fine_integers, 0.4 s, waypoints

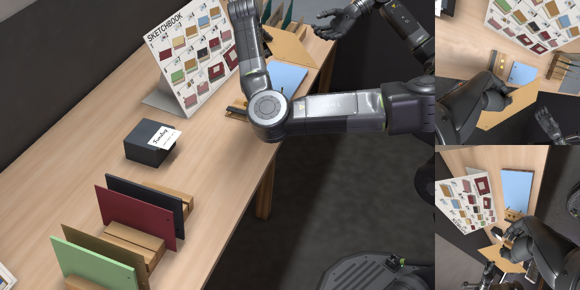R 574 -103 257, 24 95 20, 22 15 -96, 24, tips 15 27 125, 21 66 125, 4 66 125, -13 66 122, -28 68 109. L 550 150 296, 3 -94 -33, -34 -32 88, 0, tips 13 -43 124, 19 -55 125, 4 -52 125, -13 -50 122, -27 -51 110. Base. Camera -339 1087 1016, 58 -48 -66, -64 -77 0
57413,-10286,25707,-13788,477,-3577,2410,1451,2715,12468,2097,6615,12533,388,6635,12514,-1283,6649,12177,-2788,6849,10930,55032,15011,29646,18933,-3091,2630,0,1304,-4302,12396,1897,-5453,12503,375,-5249,12505,-1277,-5002,12169,-2749,-5093,10956,0,0,0

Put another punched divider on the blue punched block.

57338,-10308,25719,-13856,526,-3550,2373,1466,2764,12469,2093,6547,12531,391,6607,12514,-1279,6571,12172,-2784,6847,10932,56648,9119,29384,17700,-3512,2277,56,1060,-7159,10906,1949,-3449,11598,415,-4582,12140,-1136,-4533,11940,-2739,-5175,10956,13,-16,0
